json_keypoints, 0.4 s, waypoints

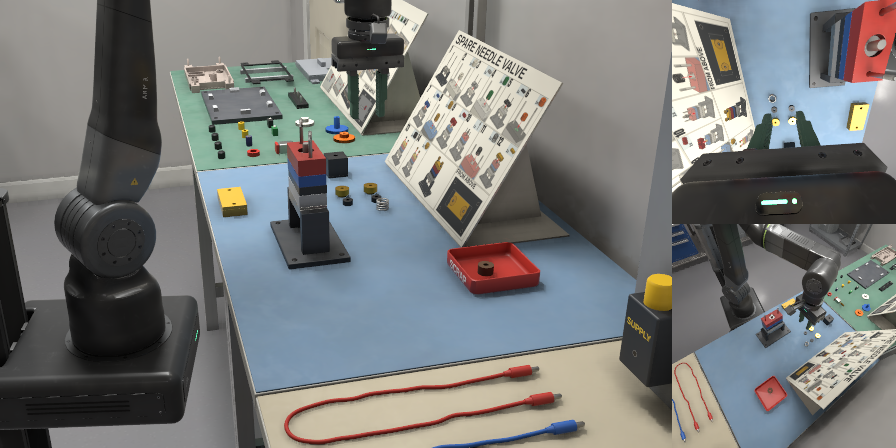R 469 204 195, 0 -1 -100, -98 -20 0, 34. Base. Camera 363 -1150 598, 3 91 -41, 100 -4 -1
{"arm": {"points": [469.5, 204.7, 314.9, 495.5, 209.4, 194.8, 442.9, 198.5, 195.0]}, "base": [0.0, 0.0, 0.000]}

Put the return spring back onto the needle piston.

{"arm": {"points": [500.9, 232.4, 181.4, 527.6, 237.5, 61.5, 475.0, 226.7, 61.3]}, "base": [-0.1, 0.1, 0.000]}
